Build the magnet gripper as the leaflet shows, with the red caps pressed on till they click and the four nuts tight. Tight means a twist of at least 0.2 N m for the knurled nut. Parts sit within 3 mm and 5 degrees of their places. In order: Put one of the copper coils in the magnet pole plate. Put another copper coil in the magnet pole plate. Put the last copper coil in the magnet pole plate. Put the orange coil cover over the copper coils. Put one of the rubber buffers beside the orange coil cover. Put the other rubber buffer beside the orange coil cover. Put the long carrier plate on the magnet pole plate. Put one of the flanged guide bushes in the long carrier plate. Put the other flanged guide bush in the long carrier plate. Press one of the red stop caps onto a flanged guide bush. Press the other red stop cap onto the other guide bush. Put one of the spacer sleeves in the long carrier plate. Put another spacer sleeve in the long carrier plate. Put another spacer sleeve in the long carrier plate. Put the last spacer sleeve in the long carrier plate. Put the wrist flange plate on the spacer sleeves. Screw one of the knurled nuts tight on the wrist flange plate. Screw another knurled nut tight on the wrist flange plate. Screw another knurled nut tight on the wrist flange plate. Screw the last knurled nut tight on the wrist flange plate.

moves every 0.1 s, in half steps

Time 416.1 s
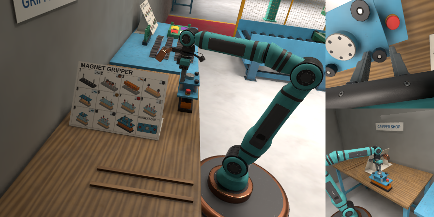C531 R540651572500600500488500401036

R502498500500364500500
R502498500500364500500
R502498498500362502500
R502498501500362500500
R502498501500362500500
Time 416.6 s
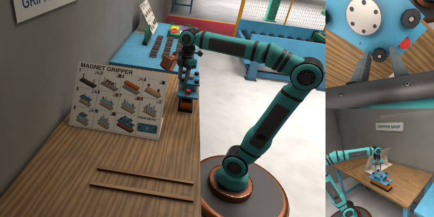C531 R540651572500600500576501435036

R501498501500362500500
R502498499499362498500
R502498499499362498500
R502498500500362498500
R502498500500370500500
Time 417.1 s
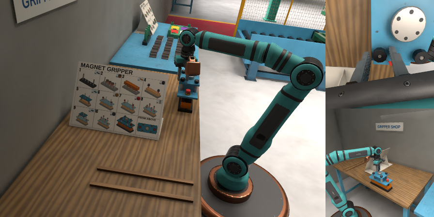C531 R540651572500600500596500528036

R502498500500406500500
hold
hold
hold
R501498498500500500500
hold
